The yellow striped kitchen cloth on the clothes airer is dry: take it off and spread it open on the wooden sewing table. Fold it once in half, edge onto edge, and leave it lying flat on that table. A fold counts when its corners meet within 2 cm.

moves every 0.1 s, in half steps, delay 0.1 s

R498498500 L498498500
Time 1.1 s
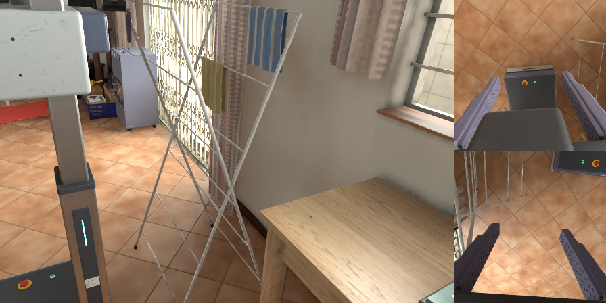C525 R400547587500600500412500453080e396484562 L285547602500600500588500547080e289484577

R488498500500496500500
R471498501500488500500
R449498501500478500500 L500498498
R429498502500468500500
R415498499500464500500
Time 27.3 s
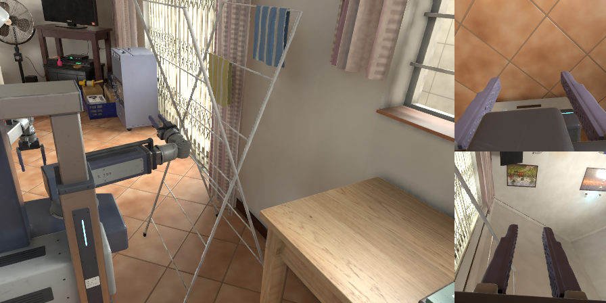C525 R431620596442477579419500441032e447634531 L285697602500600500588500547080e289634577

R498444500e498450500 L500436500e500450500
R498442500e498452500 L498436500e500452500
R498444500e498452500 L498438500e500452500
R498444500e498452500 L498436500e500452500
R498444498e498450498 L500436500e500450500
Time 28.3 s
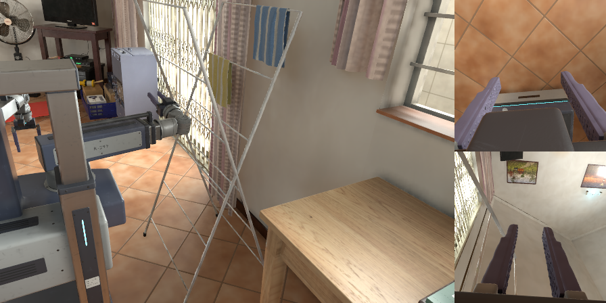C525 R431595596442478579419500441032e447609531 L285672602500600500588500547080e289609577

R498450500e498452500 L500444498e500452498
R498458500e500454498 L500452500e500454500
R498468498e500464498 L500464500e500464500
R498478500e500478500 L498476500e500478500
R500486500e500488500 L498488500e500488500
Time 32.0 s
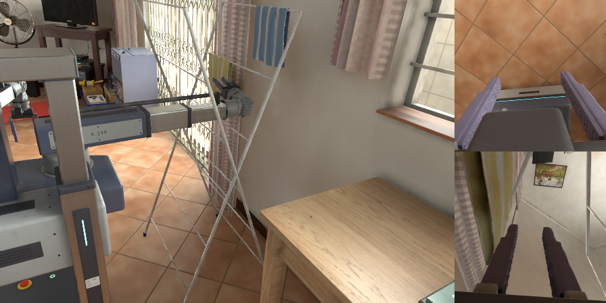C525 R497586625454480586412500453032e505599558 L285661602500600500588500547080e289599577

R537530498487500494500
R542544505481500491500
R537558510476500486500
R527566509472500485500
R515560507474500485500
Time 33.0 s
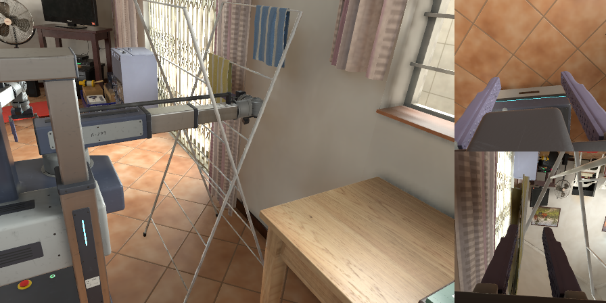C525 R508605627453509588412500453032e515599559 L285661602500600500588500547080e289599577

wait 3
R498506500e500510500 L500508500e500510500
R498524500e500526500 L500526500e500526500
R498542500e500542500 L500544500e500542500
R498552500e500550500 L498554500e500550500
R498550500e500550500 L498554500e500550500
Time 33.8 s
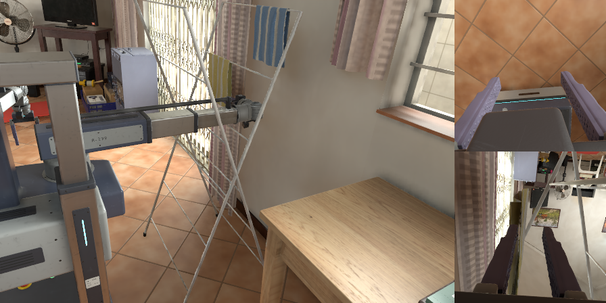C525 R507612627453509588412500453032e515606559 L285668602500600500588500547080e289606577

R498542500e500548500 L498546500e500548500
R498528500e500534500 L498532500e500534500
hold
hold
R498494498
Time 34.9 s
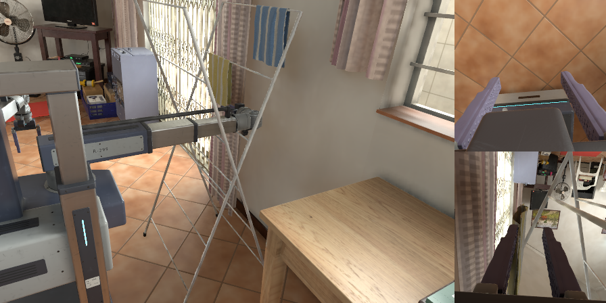C525 R507619628453510588412500453032e515612561 L285675602500600500588500547080e289612577

R485502526498500498500
R480500523
R476498522
R474496520
R474496520
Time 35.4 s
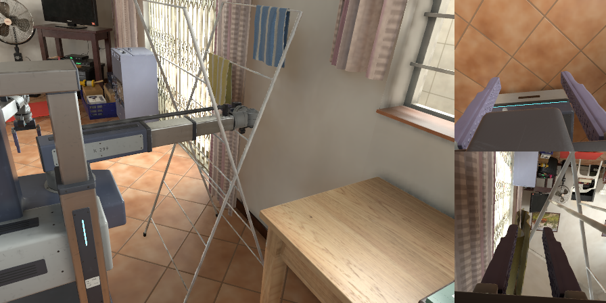C525 R503620635453511588412500453032e511612566 L285675602500600500588500547080e289612577

R476496520
R479496525
R481496525
R481496527
R481496527
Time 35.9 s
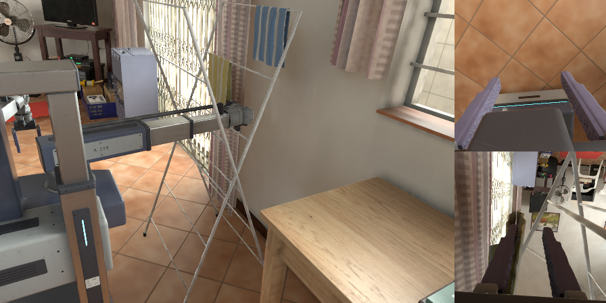C525 R498620640453511588412500453032e506612572 L285675602500600500588500547080e289612577

R483496527
R485496526
R483496527
R483496527
R483496527
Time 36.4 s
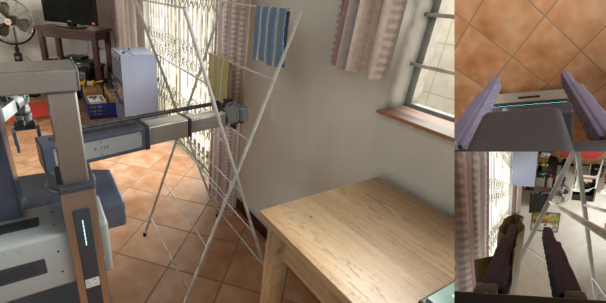C525 R494620647453511588412500453032e503612578 L285675602500600500588500547080e289612577

R483496526
R486496522
R489496514
hold
hold
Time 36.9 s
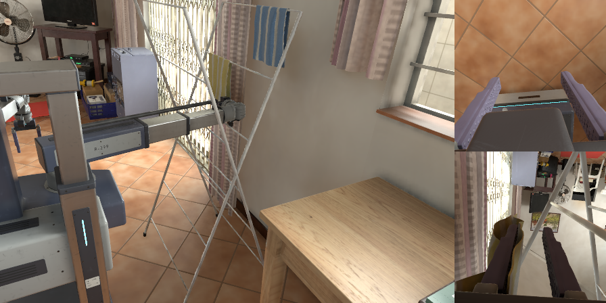C525 R491620653453511588412500453032e501612582 L285675602500600500588500547080e289612577

R498496500
hold
hold
R498496500500500500468
hold
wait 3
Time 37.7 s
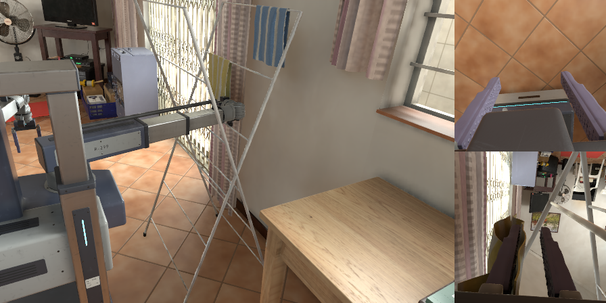C525 R491620653453511588412500453017e501612582 L285675602500600500588500547080e289612577

hold
hold
hold
hold
hold
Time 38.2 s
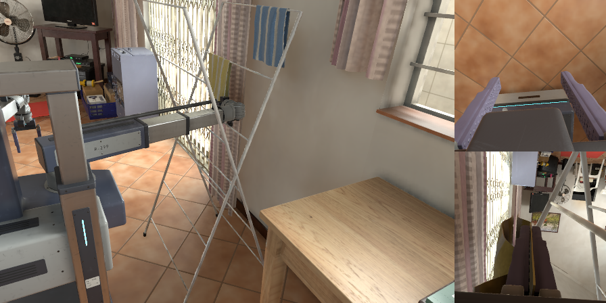C525 R491620653453511588412500453002e501612582 L285675602500600500588500547080e289612577

hold
hold
hold
hold
R498492498 L500494498
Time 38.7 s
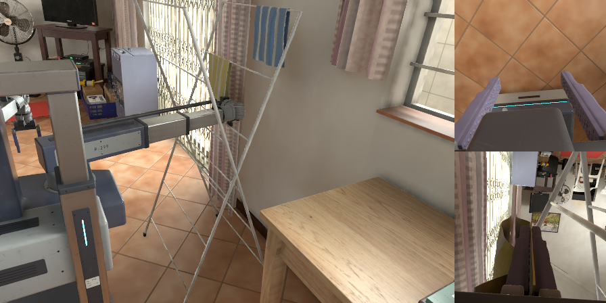C525 R491620653453511588412500453002e501612582 L285675602500600500588500547080e289612577

R498478498e500482500 L500482498e500482498
R500460498e500466500 L500464500e500466500
R500446500e500454500 L498448500e500454500
R498440500e500450500 L498442500e500450500
R498444500e498450500 L498444500e500450500
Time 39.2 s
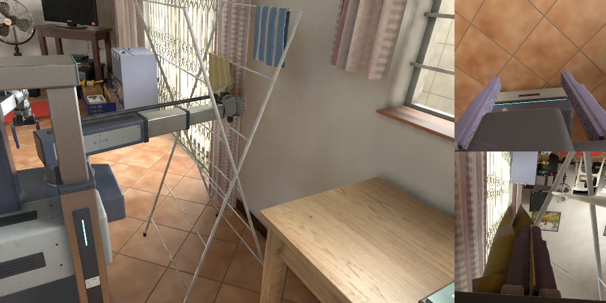C525 R491611653453511588412500453002e501604582 L285667602500600500588500547080e289604577

R498456500e498458500 L498456500e500458500
R498474500
hold
L500500500
hold
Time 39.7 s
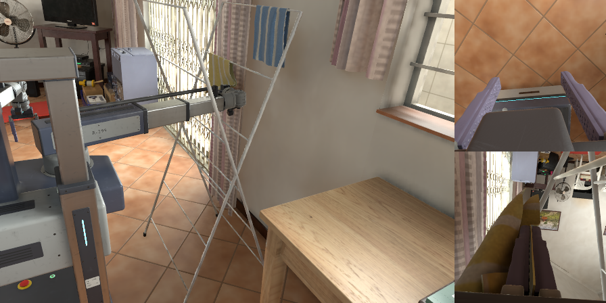C525 R491606653453511588412500453002e501599582 L285662602500600500588500547080e289599577

hold
hold
hold
hold
R500488500498502510500
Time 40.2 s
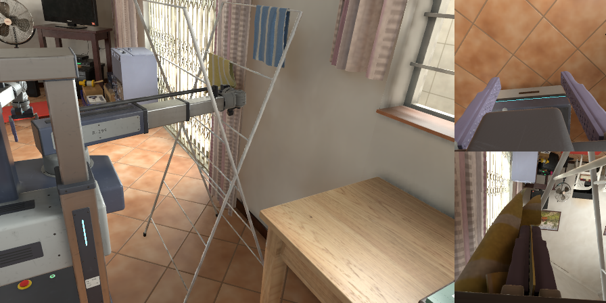C525 R491606653453511588412500453002e501599582 L285661602500600500588500547080e289599577

R500478500498502524500
R500468500493502539500
R498464500491502549500
R496466499488502555500
R492470497484502556500
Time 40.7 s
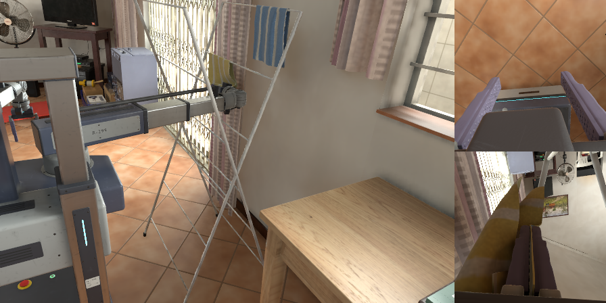C525 R491600653453501588416469456002e501599582 L285661602500600500588500547080e289599577

R491476494482500556500
R491480494481498553500
R489484494479498553500
R487488494477498553500
R481492491475498552500
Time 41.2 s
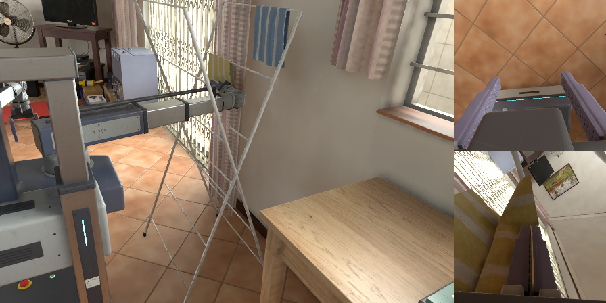C525 R489596652453495588441428465002e499599580 L285661602500600500588500547080e289599577

R478494488475496552500
R470494485475496550500
R461496479475496550500
R446496472475498548500
R433496466478498543500
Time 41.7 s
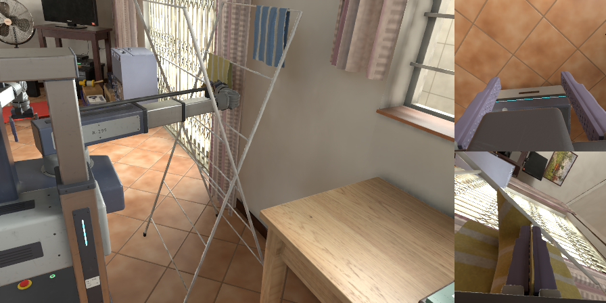C525 R481596648453495588479404483002e491599576 L285661602500600500588500547080e289599577

R426496461482498533500
R424496460487498526500
R422496460490498521500
R421494462493496517500
R422494460493496515500
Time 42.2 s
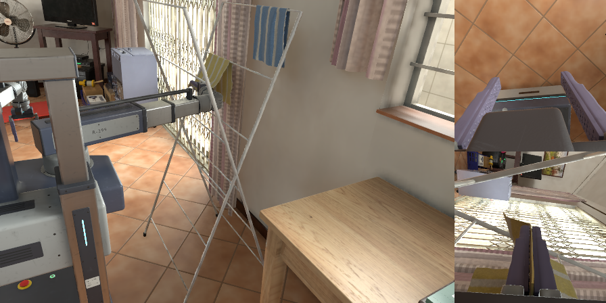C525 R462595638453494588501400494002e473599566 L285661602500600500588500547080e289599577

R422494460496498513500
R422494460496498511500
R422492460496498510500
R422494460496496511500
R422492460496494511500
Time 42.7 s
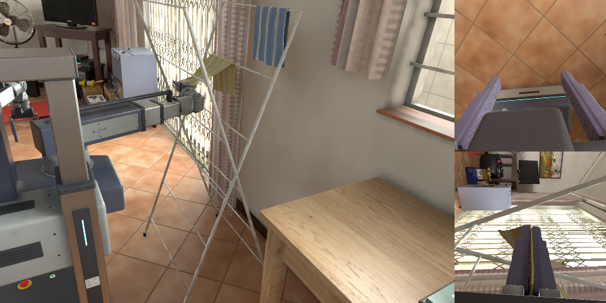C525 R444595629452493587511401498002e456599556 L285661602500600500588500547080e289599577

R420492460496492513500
R419492462493490517500
R417494463490488521500
R419494465488484524500
R415494465485480528500
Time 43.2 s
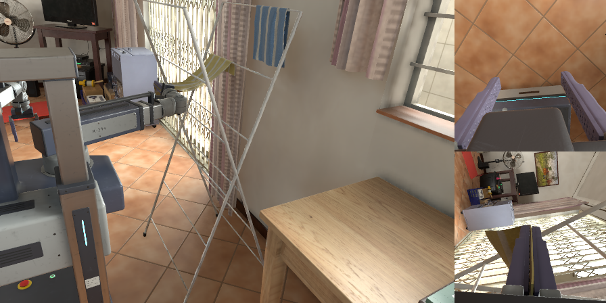C525 R424593619446491583526404507002e441599548 L285661602500600500588500547080e289599577

R414492467480476531500
R416492469478472535500
R418492471473470536500
R421494474469468535500
R427494475467470535500
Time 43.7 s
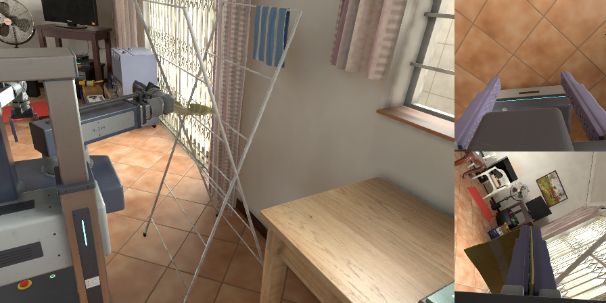C525 R404592612431489571548419534002e432599547 L285661602500600500588500547080e289599577

R433494478465470537500
R437494479464472534500
R439496479460472534500
R443496480458474531500
R446496482458474531500
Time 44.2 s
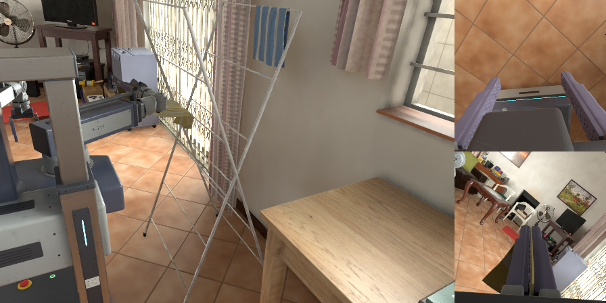C525 R388591607419488557555451568002e426599550 L285661602500600500588500547080e289599577

R448496483456476529500
R450498483454476529500
R454498486455478525500
R461498489462482520500
R471498491471486515500
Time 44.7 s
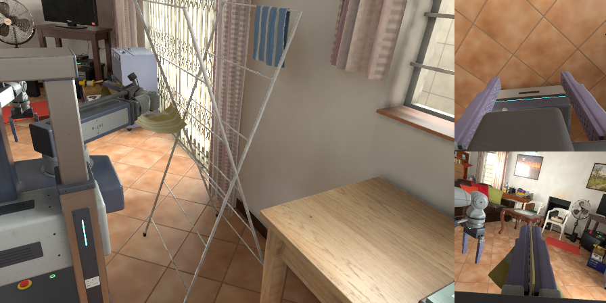C525 R377591604412488545546492588002e420599553 L285661602500600500588500547080e289599577

R485498493
R494498497
R498498498500500500500
hold
hold
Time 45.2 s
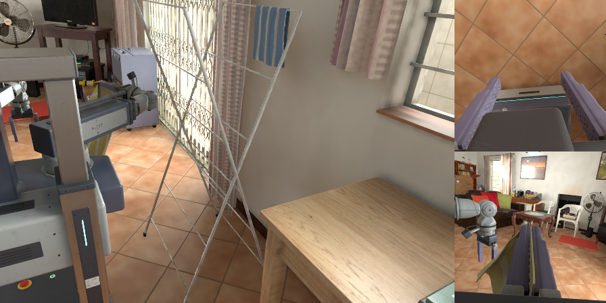C525 R375591603411488543544499590002e419599553 L285661602500600500588500547080e289599577

R500498500
hold
R500498500
R500498500
hold
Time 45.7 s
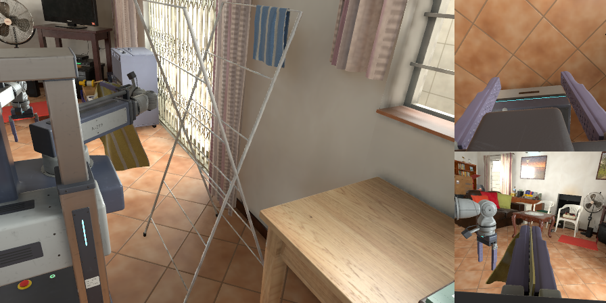C525 R375591603411488543544499590002e420599553 L285661602500600500588500547080e289599577

hold
hold
hold
hold
hold
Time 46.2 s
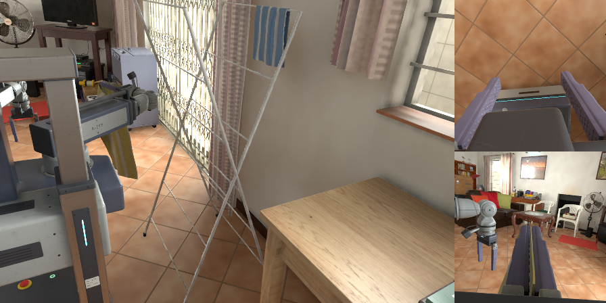C525 R375591603411488543544499590002e420599553 L285661602500600500588500547080e289599577

hold
hold
hold
hold
hold
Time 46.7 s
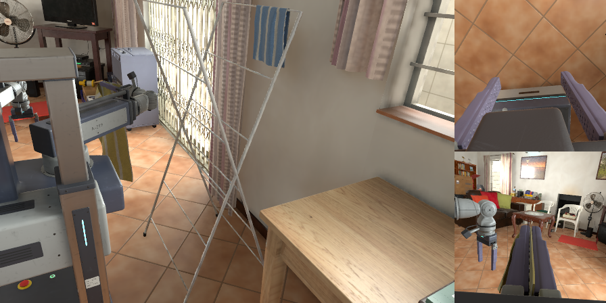C525 R375591603411488543544499590002e420599553 L285661602500600500588500547080e289599577

hold
hold
hold
hold
hold
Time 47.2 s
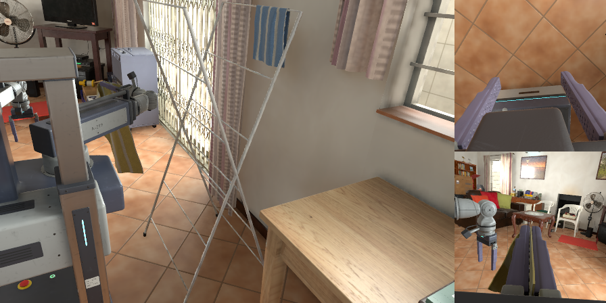C525 R375591603411488543544499590002e420599553 L285661602500600500588500547080e289599577

hold
hold
hold
hold
hold
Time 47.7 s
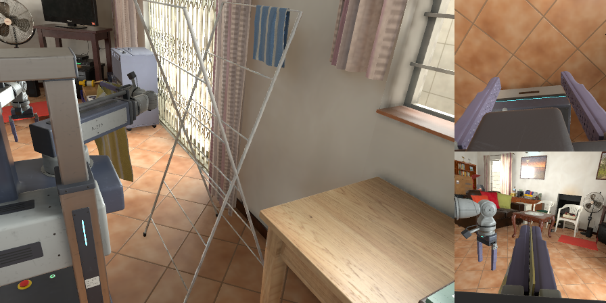C525 R375591603411488543544499590002e420599553 L285661602500600500588500547080e289599577

hold
hold
hold
hold
hold
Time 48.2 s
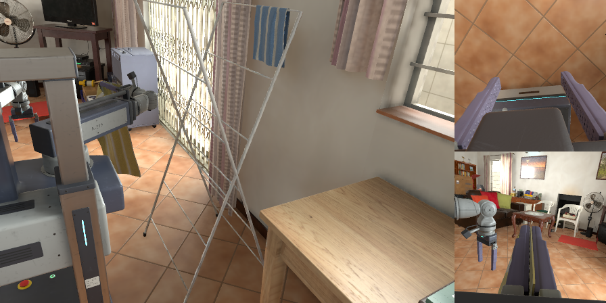C525 R375591603411488543544499590002e420599553 L285661602500600500588500547080e289599577

hold
hold
hold
hold
hold
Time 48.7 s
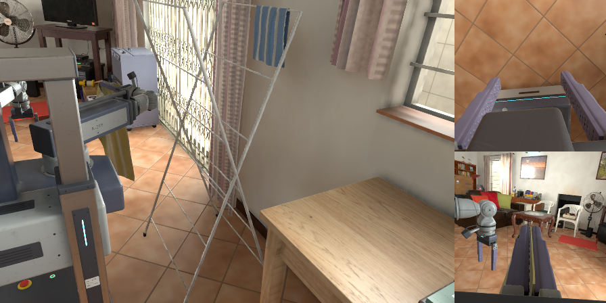C525 R375591603411488543544499590002e420599553 L285661602500600500588500547080e289599577

hold
hold
hold
hold
hold
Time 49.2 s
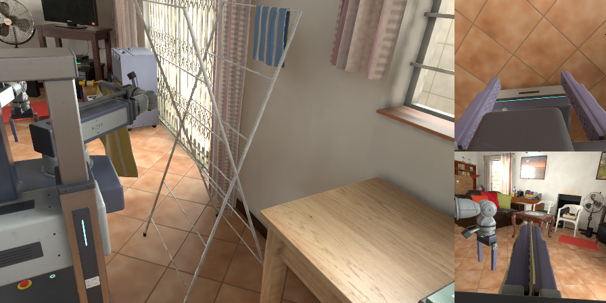C525 R375591603411488543544499590002e420599553 L285661602500600500588500547080e289599577

hold
hold
hold
hold
hold
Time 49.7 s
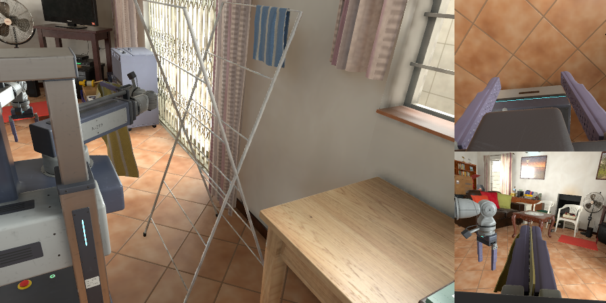C525 R375591603411488543544499590002e420599553 L285661602500600500588500547080e289599577

hold
hold
hold
hold
hold
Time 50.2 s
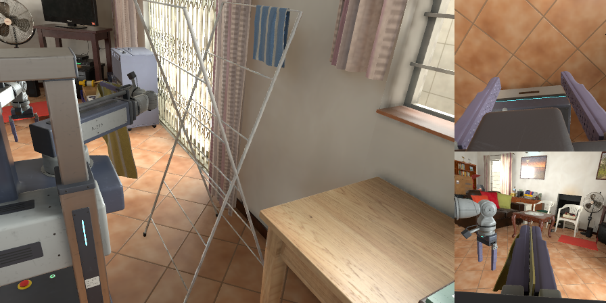C525 R375591603411488543544499590002e420599553 L285661602500600500588500547080e289599577

hold
hold
hold
hold
hold
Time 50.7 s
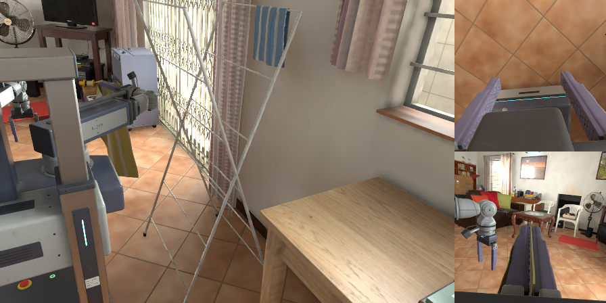C525 R375591603411488543544499590002e420599553 L285661602500600500588500547080e289599577

hold
hold
hold
hold
hold
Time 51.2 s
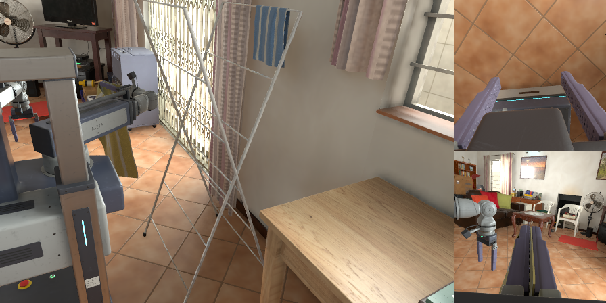C525 R375591603411488543544499590002e420599553 L285661602500600500588500547080e289599577

hold
hold
hold
hold
hold
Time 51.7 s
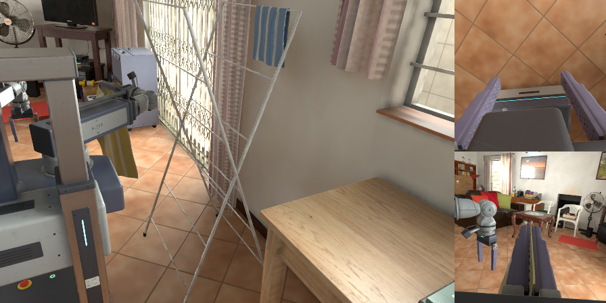C525 R375591603411488543544499590002e420599553 L285661602500600500588500547080e289599577

hold
hold
hold
hold
hold
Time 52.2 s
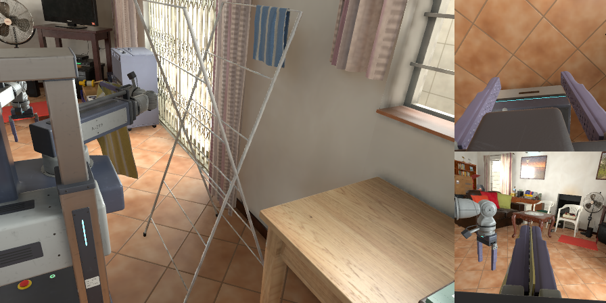C525 R375591603411488543544499590002e420599553 L285661602500600500588500547080e289599577

hold
hold
hold
hold
hold
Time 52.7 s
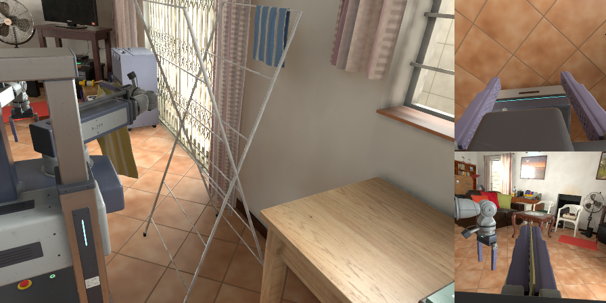C525 R375591603411488543544499590002e420599553 L285661602500600500588500547080e289599577

hold
hold
hold
hold
hold
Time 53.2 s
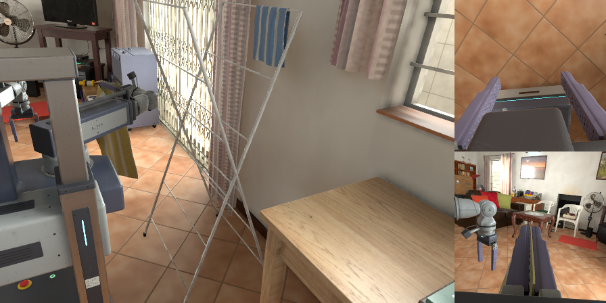C525 R375591603411488543544499590002e420599553 L285661602500600500588500547080e289599577

hold
hold
hold
hold
hold
hold
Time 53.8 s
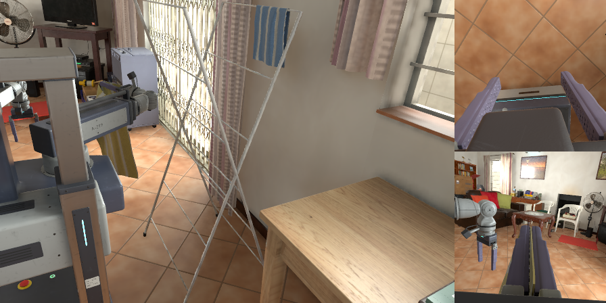C525 R375591603411488543544499590002e420599553 L285661602500600500588500547080e289599577

hold
hold
hold
hold
hold
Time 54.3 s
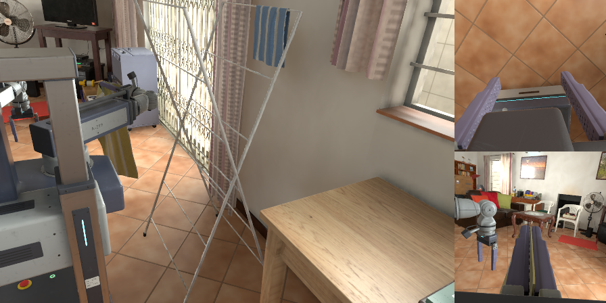C525 R375591603411488543544499590002e420599553 L285661602500600500588500547080e289599577

hold
hold
hold
hold
hold
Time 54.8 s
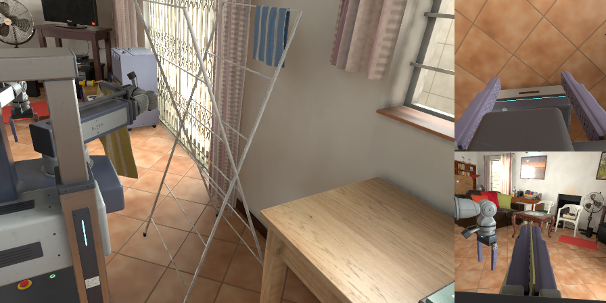C525 R375591603411488543544499590002e420599553 L285661602500600500588500547080e289599577

hold
hold
hold
hold
hold
